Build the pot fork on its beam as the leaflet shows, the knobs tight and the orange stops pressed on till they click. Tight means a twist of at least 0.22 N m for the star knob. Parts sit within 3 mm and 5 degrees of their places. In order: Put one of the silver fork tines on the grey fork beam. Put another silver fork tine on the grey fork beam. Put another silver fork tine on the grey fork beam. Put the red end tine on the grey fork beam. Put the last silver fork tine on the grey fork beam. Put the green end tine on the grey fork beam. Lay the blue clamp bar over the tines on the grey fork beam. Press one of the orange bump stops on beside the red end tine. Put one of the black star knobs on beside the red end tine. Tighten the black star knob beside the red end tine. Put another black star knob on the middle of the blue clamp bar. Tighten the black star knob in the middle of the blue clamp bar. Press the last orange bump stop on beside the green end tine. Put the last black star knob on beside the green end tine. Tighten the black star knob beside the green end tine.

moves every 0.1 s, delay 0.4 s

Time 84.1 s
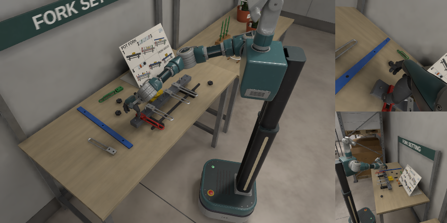C545 R448739490500600500420500560065t515507624i523587625m506587625r490540566l479539559e521683539

B551548498
B551549498
B549548498
B547546499
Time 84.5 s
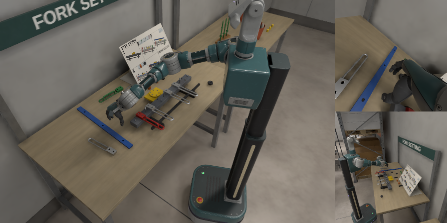C545 R426739477500600500420500560065t515507624i523587625m506587625r490540566l479539559e500683526

B544543499
B541539499
B536534499
R502499501 B530529499
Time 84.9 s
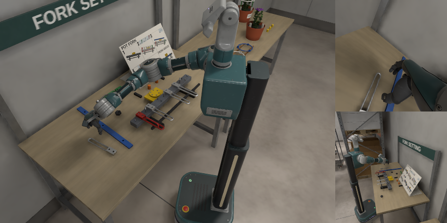C545 R400739462500600500421500561065t515507624i523587625m506587625r490540566l479539559e475683511

B523523499
B517517499
B510510500
R502499501500500500500
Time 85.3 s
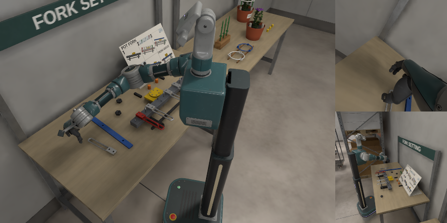C545 R380739449500600500421500561065t515507624i523587625m506587625r490540566l479539559e454683498

hold
hold
R500500500
hold
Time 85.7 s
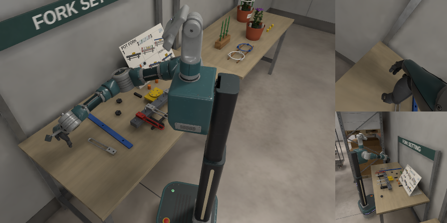C545 R370739444500600500421500561065t515507624i523587625m506587625r490540566l479539559e445683493

hold
hold
hold
hold
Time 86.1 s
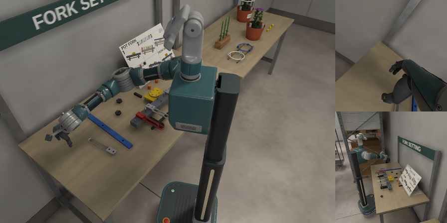C545 R371739444500600500421500561065t515507624i523587625m506587625r490540566l479539559e445683493

R505500510500504500500
R509501522500508500500
R514501536500513500500
R518502547500517500500
